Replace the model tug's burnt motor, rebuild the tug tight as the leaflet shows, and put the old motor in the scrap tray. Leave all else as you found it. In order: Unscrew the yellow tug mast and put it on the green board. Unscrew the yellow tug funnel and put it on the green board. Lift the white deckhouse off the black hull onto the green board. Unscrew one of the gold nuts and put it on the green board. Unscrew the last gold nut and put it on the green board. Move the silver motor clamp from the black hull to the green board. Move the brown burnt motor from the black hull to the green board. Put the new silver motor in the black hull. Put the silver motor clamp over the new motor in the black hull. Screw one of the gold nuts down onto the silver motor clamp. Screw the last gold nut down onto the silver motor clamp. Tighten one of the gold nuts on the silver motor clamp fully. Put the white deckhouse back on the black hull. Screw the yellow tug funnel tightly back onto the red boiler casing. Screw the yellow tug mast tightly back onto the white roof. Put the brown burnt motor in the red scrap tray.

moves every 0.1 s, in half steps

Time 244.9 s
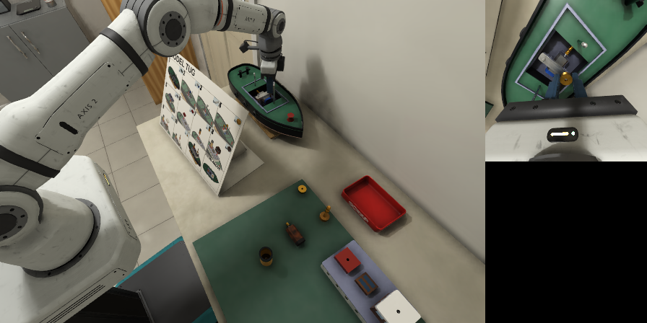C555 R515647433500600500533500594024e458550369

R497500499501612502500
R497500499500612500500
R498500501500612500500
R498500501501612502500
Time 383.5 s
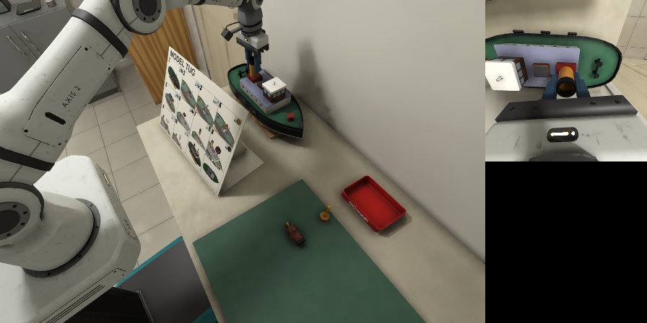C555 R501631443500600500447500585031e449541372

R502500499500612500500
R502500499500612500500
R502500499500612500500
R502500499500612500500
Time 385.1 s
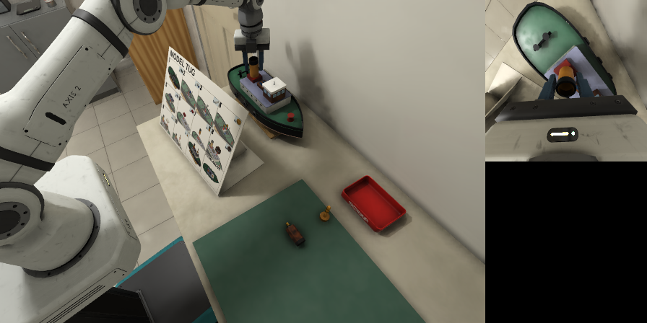C555 R501631443500600501599500489040e449541372

R500498500500472500500
R500498500500444500500
R500500500500416500500
R500500500500400500500
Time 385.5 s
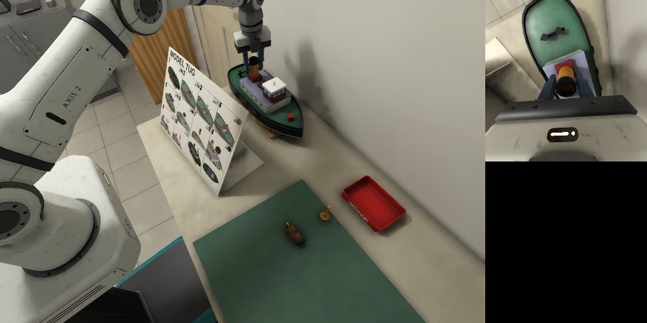C555 R501631443500600500595500532040e449541372

R500500500500390500500
R500498500502388499500
R500498500502388499500
R500498500502388499500
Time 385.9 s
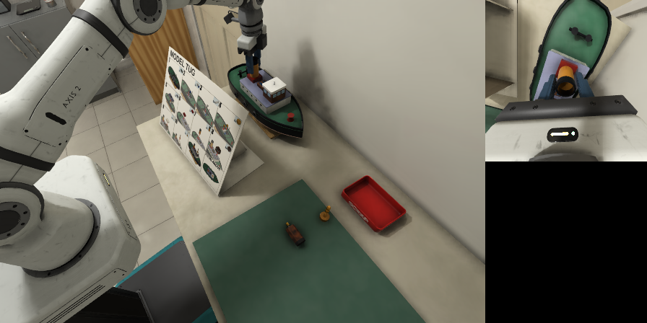C555 R501631443500600501552500585040e449541372

R499500498500388500500
R499500498500388500500
R500500500500388500500
R500500500500388500500
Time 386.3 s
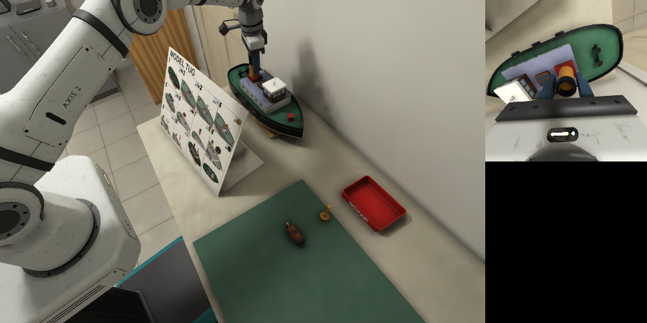C555 R501631443500600500466500594040e449541372

R500500500500388500500
R500498500502388499500
R500498500502388499500
R499498498500388500500
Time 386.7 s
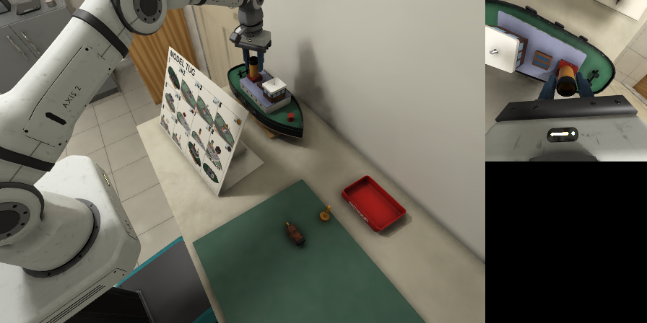C555 R501631443500600501409500541040e449541372

R499500498500388500500
R500500500500388500500
R500500500502388499500
R498500501502388499500
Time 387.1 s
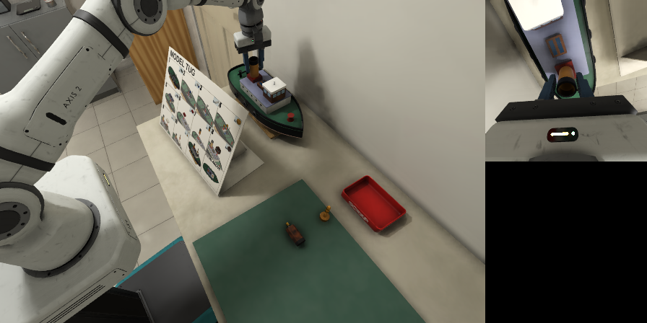C555 R501631443500600500404500472040e449541372

R500498500500388500500
R500498500500388500500
R500500500502390499500
R499500498502390499500
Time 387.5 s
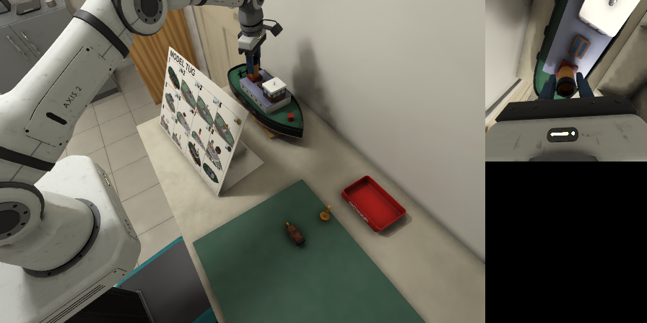C555 R501631443500600500461500408040e449542372

R499498498502388499500
R500500500500390500500
R500500500500406500500
R500500500500426500500
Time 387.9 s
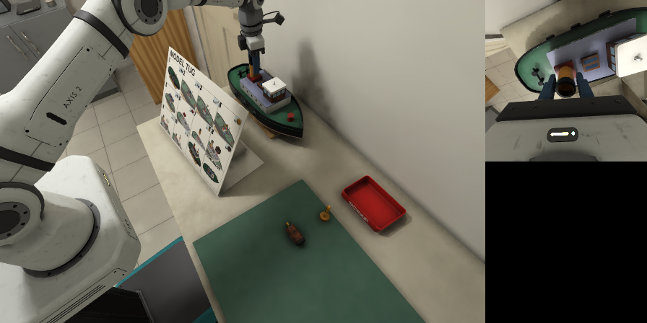C555 R501631443500600500531500405040e449542372

R500498500502458499500
hold
R500500500500498500500
R500500500500500500486
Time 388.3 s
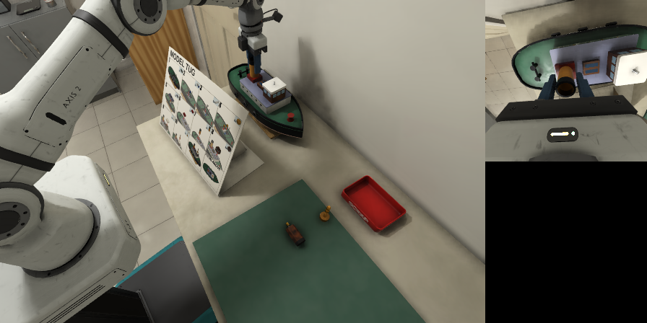C555 R501631443500600500543500410040e449541372

hold
hold
hold
R499498498500504500500
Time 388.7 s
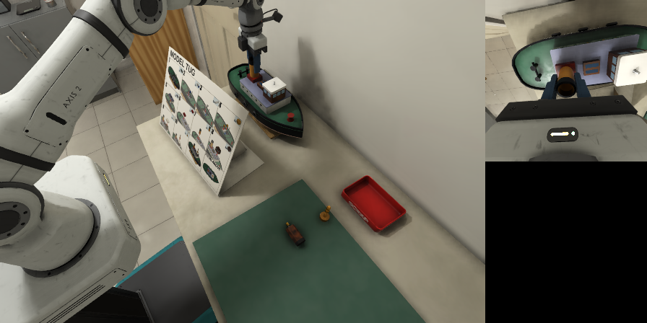C555 R501631443500600500543501410032e449541372

R499498498500526500491
R499498498500554500500
R499498498498582501500
R499498498498602501500
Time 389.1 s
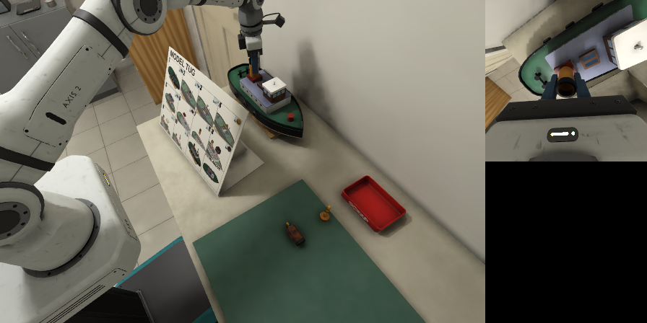C555 R501631443500600501510501401032e449541372

R499498498498610501500
R497498499498612501500
R497498499498612501500
R498498501498612501500
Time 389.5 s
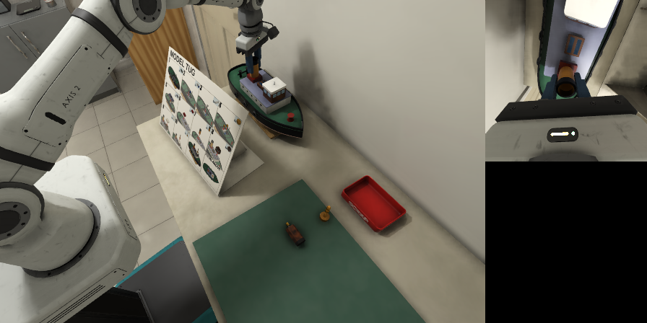C555 R501632443501600501436501423032e449541372

R498498501499612503500
R498498501499612503500
R498498501499612503500
R500498500499612503500
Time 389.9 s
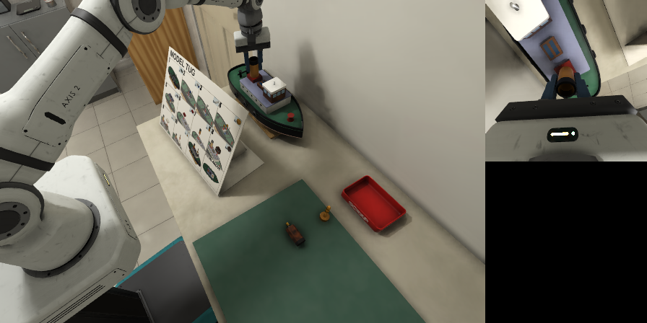C555 R501632443501600500400501492032e449541372

R500498500499612503500
R500498500499612503500
R500498500499612503500
R501498502501612502500
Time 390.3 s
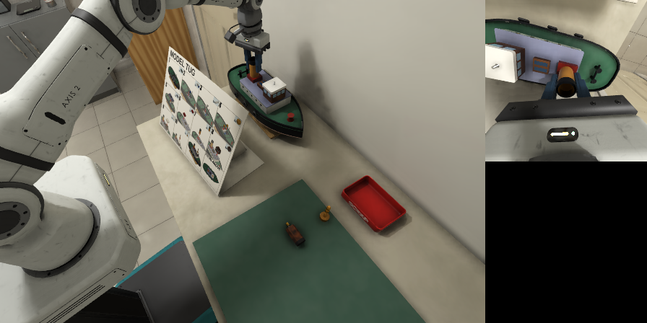C555 R501632443501600500424501565032e449541372

R501498502501612502500
R501498502501612502500
R502498499501612502500
R502498499501612502500
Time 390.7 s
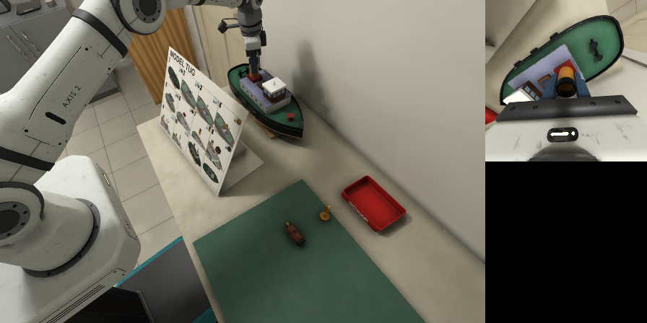C555 R501632443501600500504500600032e449541372

R502498499501612502500
R502498499501612502500
R502498499501612502500
R502498499501614502500
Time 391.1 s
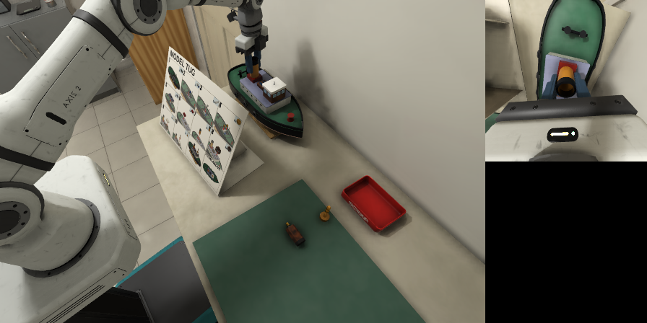C555 R501632443500600500574500567032e449542372

R502498499501614502500
R501498497500610500500
R501498497500594500500
R501498497500574500514
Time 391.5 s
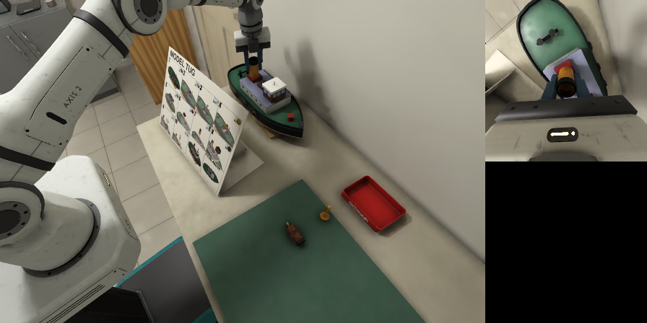C555 R501632443500600500600500501032e449542372

R501498497500542500508
R501498497500516500500
hold
hold
hold
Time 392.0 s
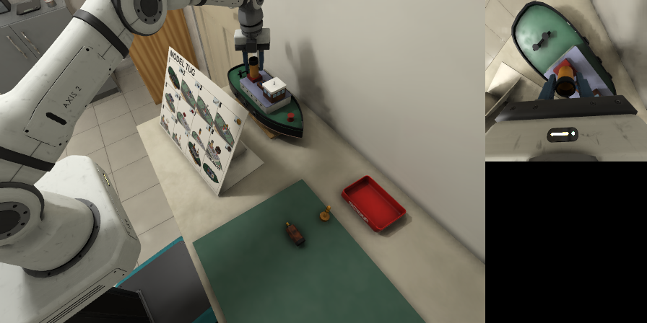C555 R501631443500600500599500489040e449542372

R498500501500474500500
R498500501500444500500
R500500500502416499500
R500498500503398501500
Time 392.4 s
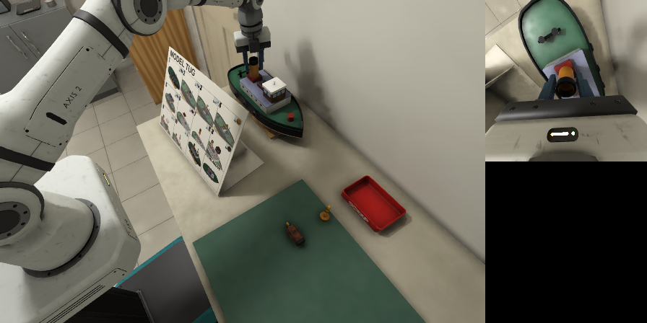C555 R501632443500600500597500523040e449541372

R499498498500390500500
R499500498500388500500
R500500500500388500500
R500498500500388500500
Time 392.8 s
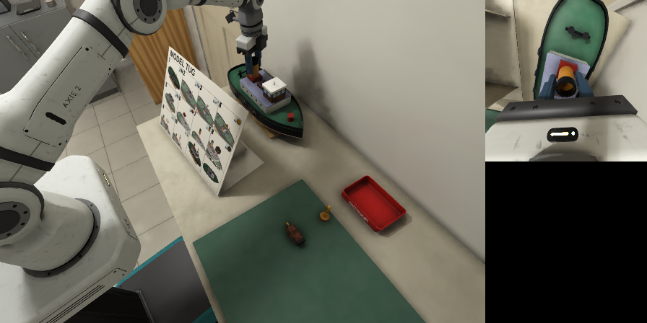C555 R501632443500600500552500585040e449541372

R500500500500388500500
R500500500502388499500
R500500500502388499500
R500498500500388500500
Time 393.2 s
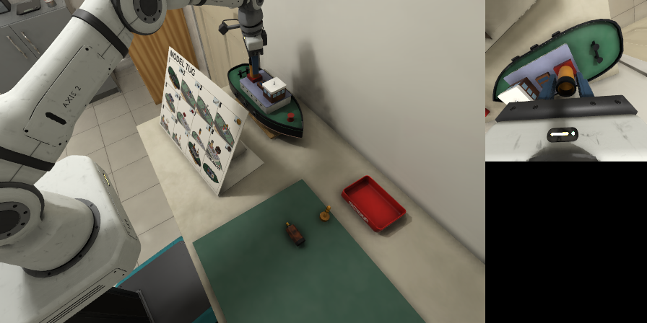C555 R501632443500600501475499597040e449541372

R497500499500388500500
R499500498500388500500
R500498500500388500500
R500498500500388500500
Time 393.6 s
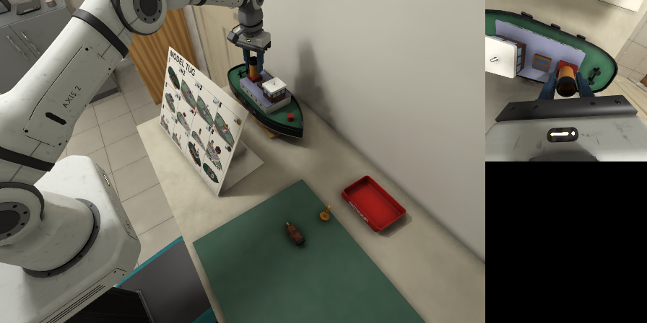C555 R501631443500600500413500550040e449541372

R500500500500388500500
R500500500502390499500
R500500500502390499500
R500498500500388500500
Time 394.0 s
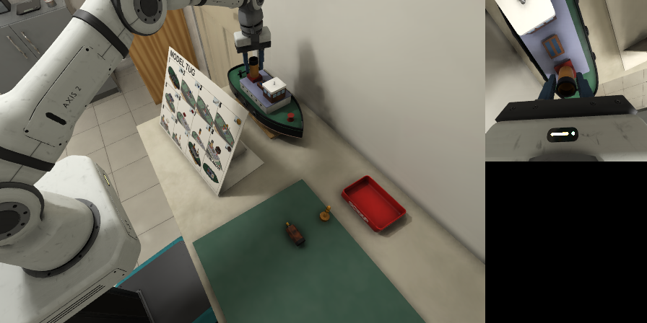C555 R501632443500600501404500473040e449541372

R499498498500388500500
R500500500502388499500
R500500500502388499500
R500498500500388500500
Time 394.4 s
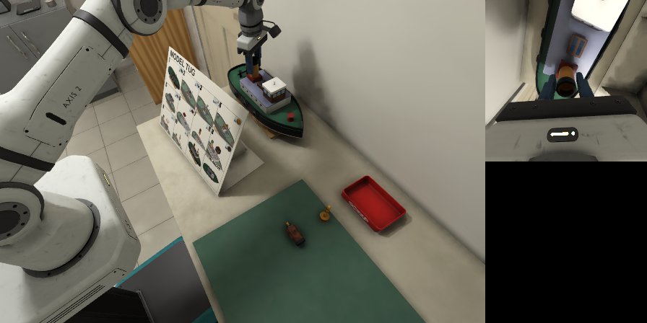C555 R501632443500600501452500412040e449541372

R500500500500388500500
R500500500502390499500
R499500498502406499500
R499498498502426499500
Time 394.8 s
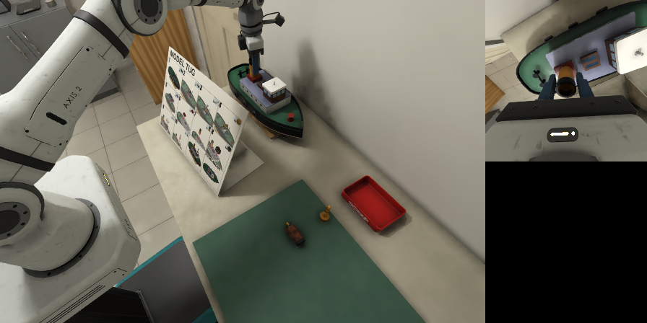C555 R501632443500600500525500403040e449541372

R500498500500458500500
hold
R500500500500498500500
R500500500500500500481
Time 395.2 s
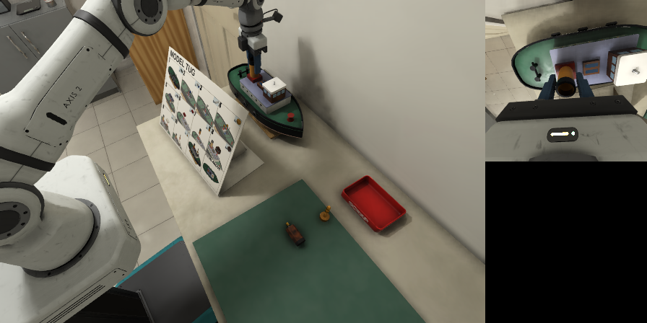C555 R501632443500600500543500410040e449542372

hold
hold
hold
hold
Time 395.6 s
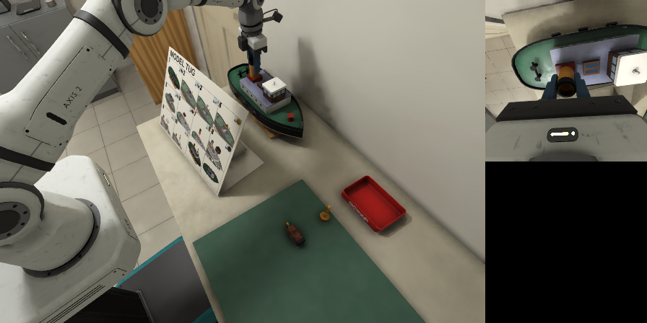C555 R501632443500600500543500410031e450542372

hold
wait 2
R499498498500528500500
R499498498500558500500
R499500498500586500500
